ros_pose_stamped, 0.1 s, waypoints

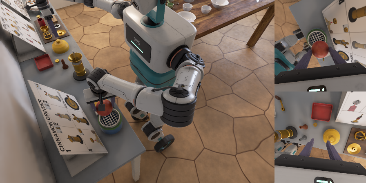R 407 -611 167, 0 18 -98, -1 -98 -18, 56. L 391 83 173, -2 -20 -98, 97 -23 2, 76. Base. Camera 501 545 896, -32 -50 -81, -84 54 0
right_pose: {position: {x: 0.4072, y: -0.6110, z: 0.1671}, orientation: {x: -0.996, y: 0.003, z: -0.001, w: 0.089}}
right_gripper: {position: 0.0558}
left_pose: {position: {x: 0.3913, y: 0.0832, z: 0.1730}, orientation: {x: 0.782, y: 0.615, z: -0.070, w: 0.071}}
left_gripper: {position: 0.0764}
base: {forward: 0.0000, left: 0.0000, turn_left: 0.000}

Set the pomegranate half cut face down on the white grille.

right_pose: {position: {x: 0.4046, y: -0.6649, z: 0.1336}, orientation: {x: -1.000, y: 0.000, z: 0.000, w: 0.003}}
left_pose: {position: {x: 0.3835, y: 0.1034, z: 0.1332}, orientation: {x: 0.793, y: 0.609, z: -0.003, w: 0.001}}
left_gripper: {position: 0.0583}
base: {forward: 0.0002, left: 0.0000, turn_left: 0.000}
